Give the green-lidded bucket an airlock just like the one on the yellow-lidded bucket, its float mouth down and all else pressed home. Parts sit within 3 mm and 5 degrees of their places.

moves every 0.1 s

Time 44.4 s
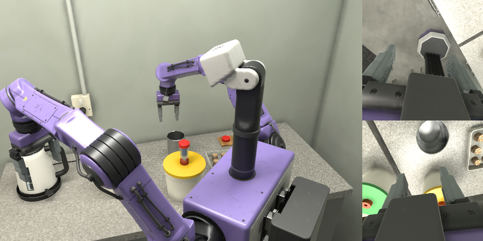C529 R487680571500600500599500513060e540597512 L403638433500600500555500584094e466590379

R545501522500509500500
R545501523500508500500
R546501523500508500500
R547502524500508499500
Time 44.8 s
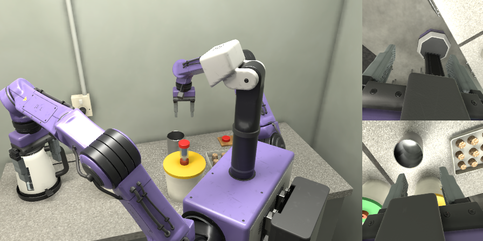C529 R504680580499600499600501502060e548596515 L403638433500600500555500584094e466590379

R547504523500508499500
R546505523500508499500
R545506522500508500500
R544505522501508500500
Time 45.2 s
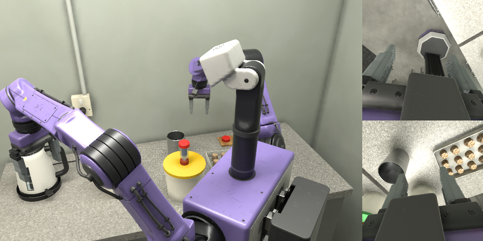C529 R519681588500600499600500492060e555596519 L403638433500600500555500584094e466590379

R545505521501508500500
R546505520500508499500
R546506520500508499500
R546507521500508500500
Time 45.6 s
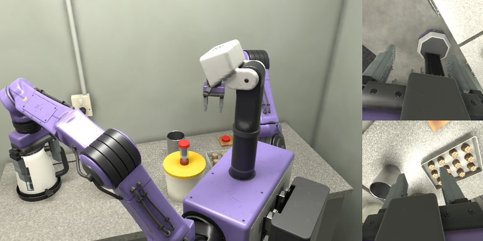C529 R536683596499600500598500482060e562598523 L403638433500600500555500584094e466590379

R546507521500508500500
R547508520500508500500
R546509520501508499500e519512513
R546511519501508499500
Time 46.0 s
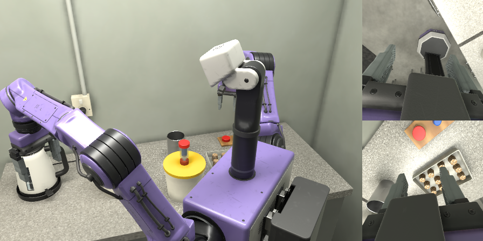C529 R556687605499600499595501470060e568603528 L403638433500600500555500584094e466590379

R545513519500508499500
R544515519500508500500
R544516520500508500500
R543517519501508500500
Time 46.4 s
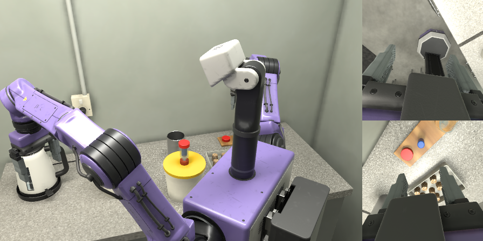C529 R572692613499600499592500460060e575610534 L403638433500600500555500584094e466590379

R542517517501508499500
R537516516501507499500
R531514513501506500500
R524511509500505500500
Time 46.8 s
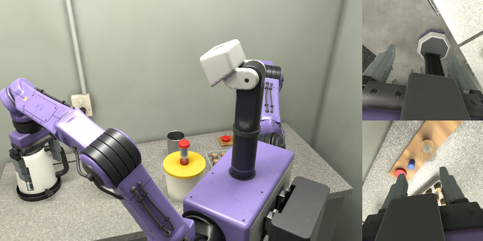C529 R587698619499600500588500452060e580619539 L403638433500600500555500584094e466590379

R516508506
R510505504501502499500
hold
hold
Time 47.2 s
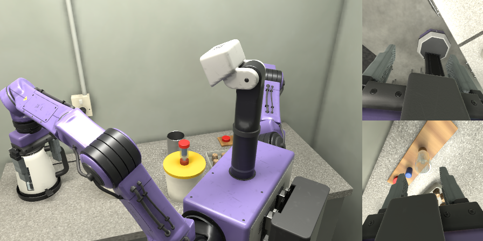C529 R591701621500600500586500449060e582623541 L403638433500600500555500584094e466590379

R500499500500500500500
R500500500
hold
hold
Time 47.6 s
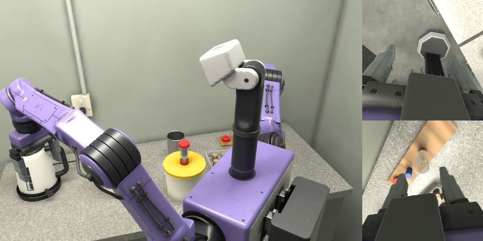C529 R591701621500600500586500449060e582623541 L403638433500600500555500584094e466590379

R500502499
R499504499
R499509499
R500514500
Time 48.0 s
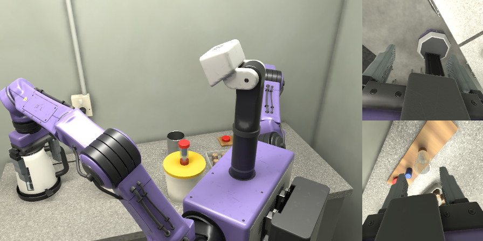C529 R591702621500600500586500449060e582623541 L403638433500600500555500584094e466590379

R501520500
R502525499
R501528499
R500528499
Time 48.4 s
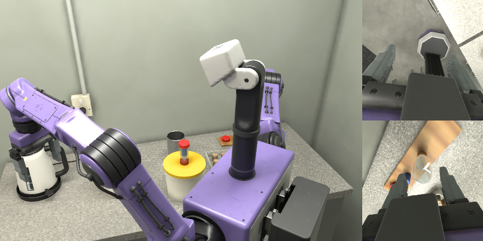C529 R592711621500600500586500449060e582627543 L403638433500600500555500584094e466590379

R499523499
R500518499
R500512500
R500507500
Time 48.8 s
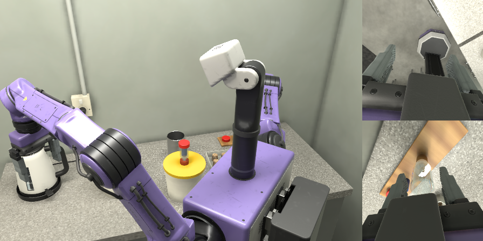C529 R591719621500600500586500449060e582631544 L403638433500600500555500584094e466590379

R500504500
hold
hold
hold
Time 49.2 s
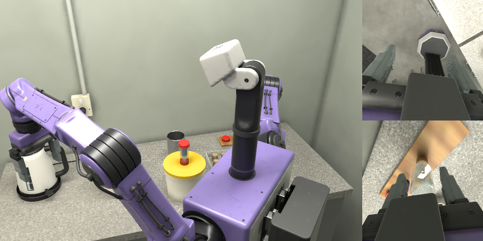C529 R591720621500600500586500449060e582631544 L403638433500600500555500584094e466590379

R499499500500500500485
R499499500500500500460
R499500500500500500460
R500500500500500500490
R500500500500500500490
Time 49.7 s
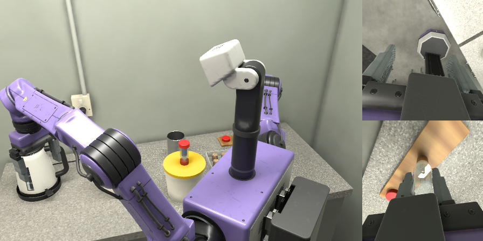C529 R591720621500600500586500449035e582632544 L403638433500600500555500584094e466590379

R500500500500500500490
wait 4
R500498500
R500496500
R500494500
R500493500
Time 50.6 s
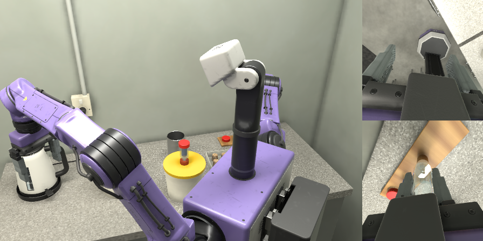C529 R591719621500600500586500449035e582631544 L403638433500600500555500584094e466590379

R500493500
R500493500
R500493500
R500493500
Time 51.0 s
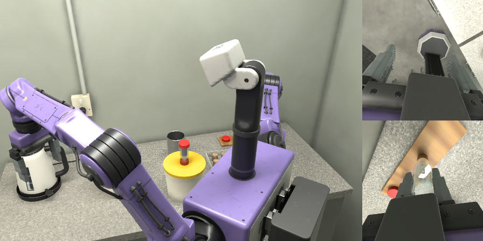C529 R591716621500600500586500449035e582630544 L403638433500600500555500584094e466590379

R500493500
R500493500
R499493500
R499493500
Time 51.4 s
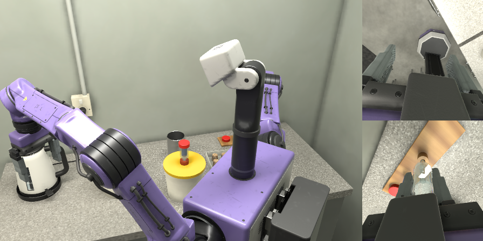C529 R591713621500600500586500449035e582628543 L403638433500600500555500584094e466590379

R500493500
R500493500
R500493500
R500493500
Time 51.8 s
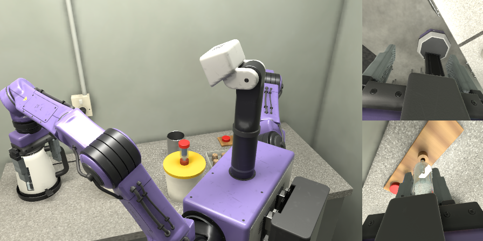C529 R591711621500600500586500449035e581627543 L403638433500600500555500584094e466590379

R500495499
R500497499
hold
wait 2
R500497500
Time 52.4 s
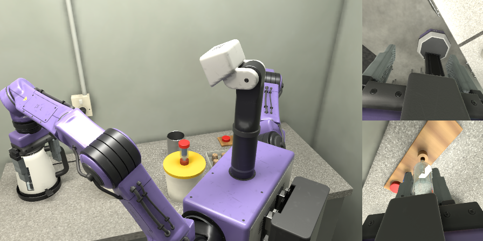C529 R591710621500600500586500449035e581626543 L403638433500600500555500584094e466590379

R499493499
R496485498
R494479496
R489471495500499500500
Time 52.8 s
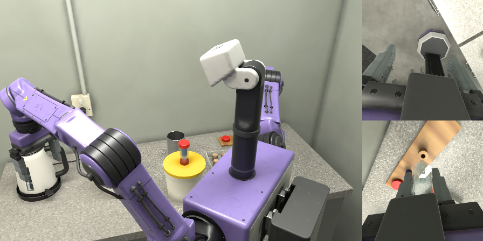C529 R590705621500600500586500449035e581623541 L403638433500600500555500584094e466590379

R484467493500498500500
R476464490500496500500
R469466486499495500500
R463469484499493500500e490474483
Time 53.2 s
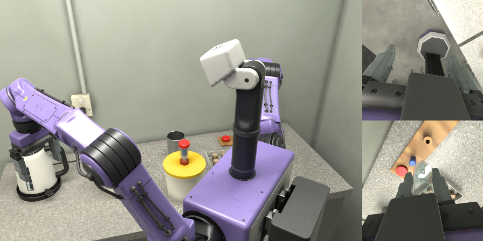C529 R582693617500600501588500453035e577613536 L403638433500600500555500584094e466590379

R460473483499493500500
R458476483500492501500
R457478482499492501500
R456480481499491500500
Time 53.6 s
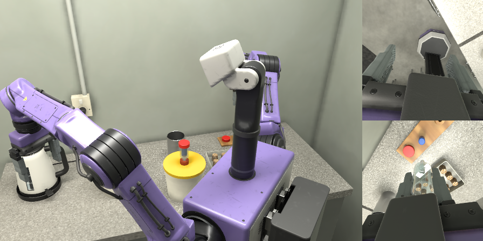C529 R569684611500600501592500461035e573605530 L403638433500600500555500584094e466590379

R455481481499491500500
R455485482500491500500
R455488482500491501500
R454490481500492501500
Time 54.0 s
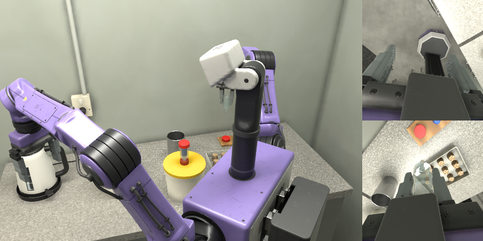C529 R550677603500600500596500473035e567599524 L403638433500600500555500584094e466590379

R453491480500492500500
R453492480499492500500
R453493480499492500500
R454494480500492501500
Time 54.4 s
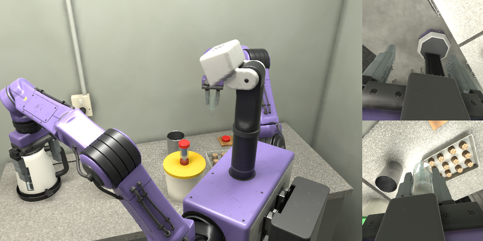C529 R535675596500600500598500482035e560596519 L403638433500600500555500584094e466590379

R455494479500492501500
R456495478500492500500
R456495477500492500500
R456495477500492500500
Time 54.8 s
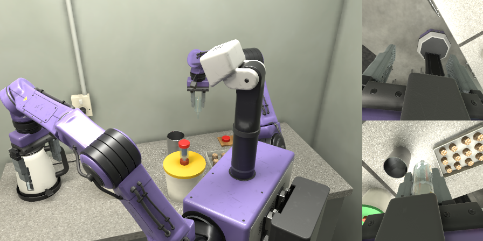C529 R516672587500600500600500494035e553594515 L403638433500600500555500584094e466590379

R455495477499492501500
R455497478499492500500
R455499478500492500500
R455499478500492500500
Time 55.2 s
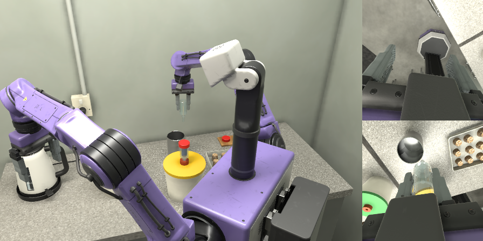C529 R499671578501600500600499504035e545595512 L403638433500600500555500584094e466590379

R454499477500492501500
R455499476500491501500
R456499475500491501500
R458500474500491500500
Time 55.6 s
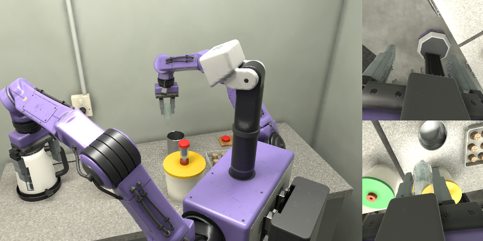C529 R482671569500600500599500516035e538597509 L403638433500600500555500584094e466590379

R459501473500491500500
R459502471500491500500
R459501470500490501500
R460501469500490501500
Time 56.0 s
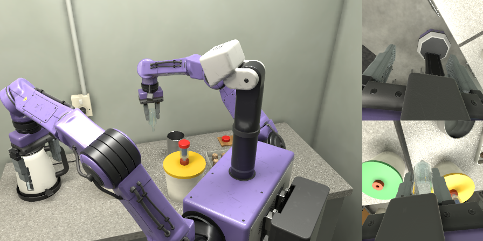C529 R466671558500600500596500527035e530600506 L403638433500600500555500584094e466590379

R461501469500490501500
R460501470500491500500
R459501471500491500500
R459501471500491500500
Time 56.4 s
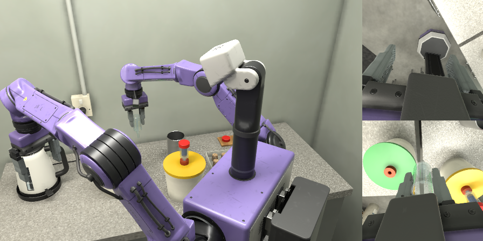C529 R453672548500600500593500538035e522605503 L403638433500600500555500584094e466590379

R461503470499491501500
R464507471499492501500
R468511473500493501500
R473511477500495500500
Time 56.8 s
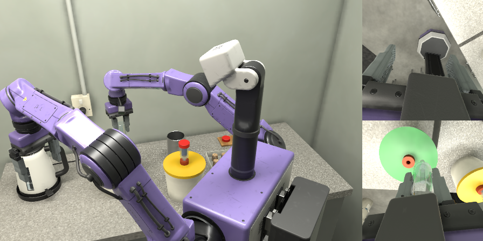C529 R438674535500600500587500549035e514612500 L403638433500600500555500584094e466590379

R479509482500496500500
R485506488
R491504492500498501500
R496502496
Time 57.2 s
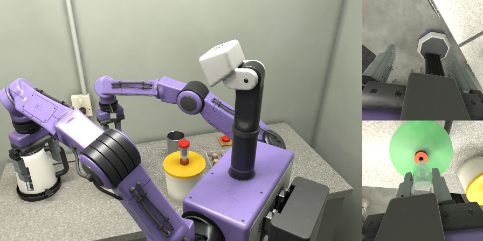C529 R432677530500600500585500552035e509618499 L403638433500600500555500584094e466590379

hold
hold
hold
R500501500
R500504500
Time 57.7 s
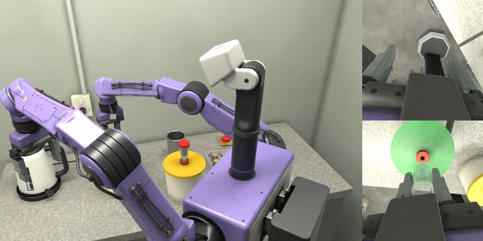C529 R431677529500600500585501553035e509618499 L403638433500600500555500584094e466590379

R500508500
R501511499
R501510499
R500507499
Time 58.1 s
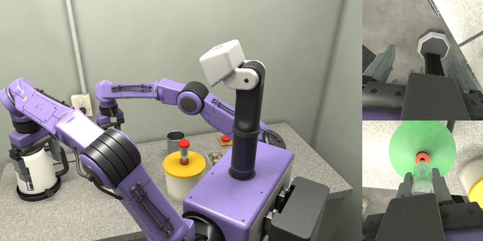C529 R431681529500600500585500553035e509618498 L403638433500600500555500584094e466590379

hold
hold
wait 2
R500503500
R500505500
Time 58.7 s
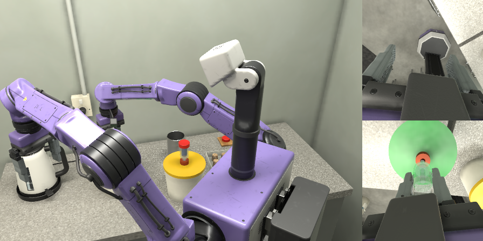C529 R431682529500600500585500553035e509618498 L403638433500600500555500584094e466590379

R501508500
R500508500
R500508500
R500506500
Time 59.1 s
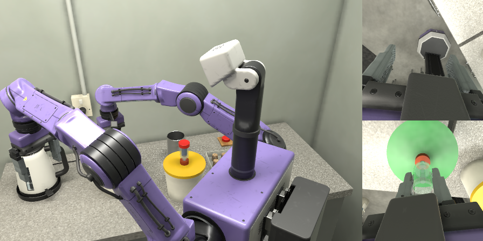C529 R431685529500600500585500553035e508619498 L403638433500600500555500583094e466590379

R500506500
R500506500
R500507500
R500508500
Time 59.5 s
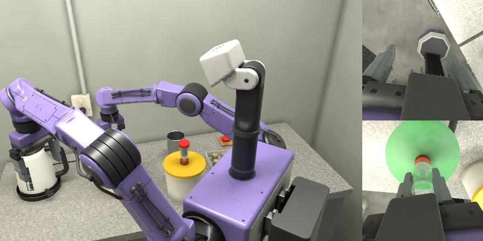C529 R431687529500600500585500553035e508619498 L403638433500600500555500584094e466590379

R500508500
R500508499
R500509499
R500510499
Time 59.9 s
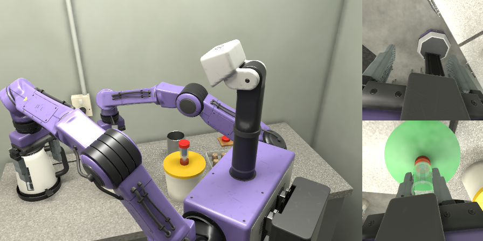C529 R431688529499600500585500552035e508620498 L403638433500600500555500583094e466590379

R500511499
hold
hold
R500512500
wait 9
R500512499
hold
hold
hold
R499505500
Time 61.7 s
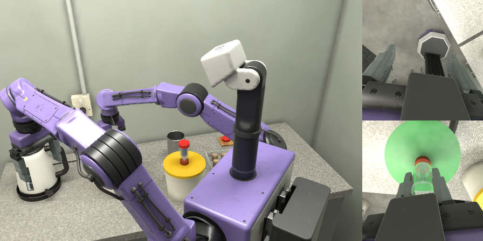C529 R431688529499600501585501552035e508620498 L403638432500600500555500584094e466590379

R499507500
hold
R499505499
R499504500
R499502500
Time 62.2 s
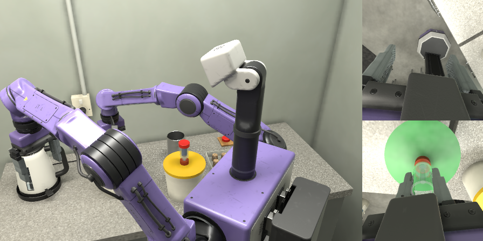C529 R431688529499600500585500552035e508620498 L403638433500600500555500584094e466590379

R499500500
R499499499
R499498499
hold
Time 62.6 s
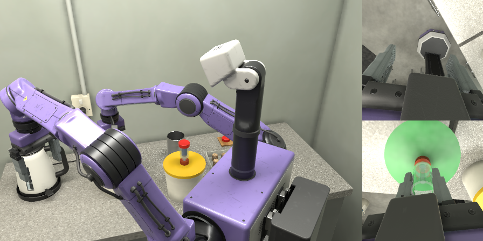C529 R431688529500600500585500552035e508620498 L403638433500600500555500584094e466590379

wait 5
R500500500500500500500
hold
hold
hold
R500500499500500500525
hold
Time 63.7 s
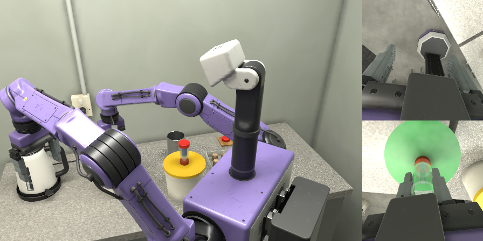C529 R431688529500600500585500552038e508619498 L403638433500600500555500584094e466590379

hold
R500500500
hold
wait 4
R501499501500499500500
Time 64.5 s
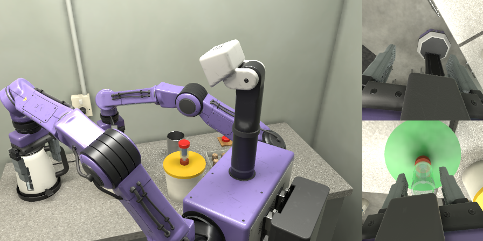C529 R431689529500600500585500552060e508619498 L403638433500600500555500584094e466590379

hold
hold
R500500500
hold
R500499499
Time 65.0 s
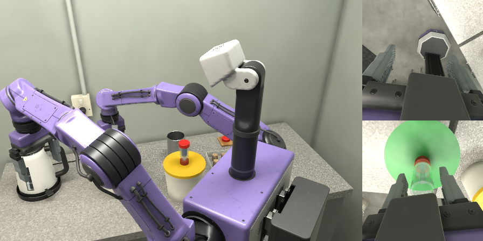C529 R431688529500600500585500553060e508619498 L403638433500600500555500584094e466590379

R500495500499500499500
R500489500
R500482501
R501474501500501500500
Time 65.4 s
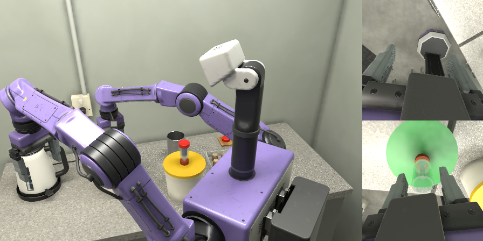C529 R431684529501600499585500553060e508620499 L403638433500600500555500584094e466590379

R503466502
R510464506500502500500
R522471517500504500500
R534480527500507500500
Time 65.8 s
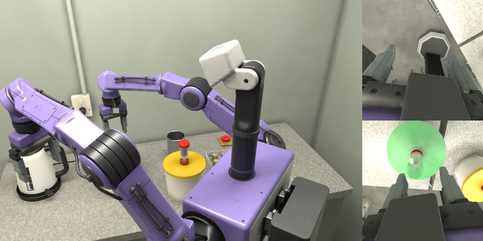C529 R436672533500600500587500549060e512615499 L403638433500600500555499584094e466590379

R540488532500508500500
R542494533500508500500
R541499532500509500500
R540502532500509499500
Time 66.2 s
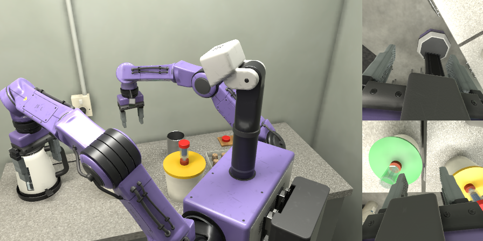C529 R449670544500600500591500541060e522605503 L403638433500600500555500584094e466590379

R539503531500509499500
R539505532500509499500
R539507531500509500500
R540508531500509500500
